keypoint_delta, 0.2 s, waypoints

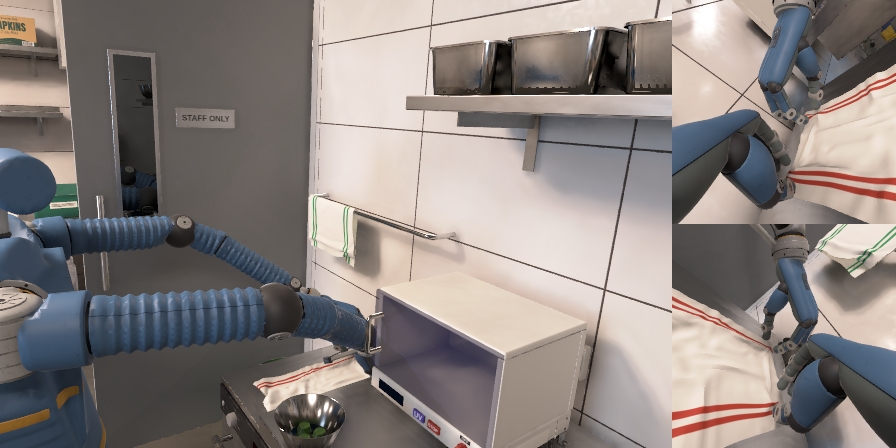R 165 817 1368, 35 91 22, -2 -23 97, 28, tips 27 48 198, 37 101 200, 7 102 199, -22 102 194. L 89 820 1519, 34 91 23, -92 27 29, 28, tips 27 -48 198, 37 -102 199, 7 -102 200, -22 -102 193. Camera 859, 1 23 97, 100 -4 0

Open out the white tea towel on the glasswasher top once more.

R499478495497498514500503487t500510500i500495500m500490500r500495500 L495477501513497493488504502t500490500i500510500m500505500r500510500
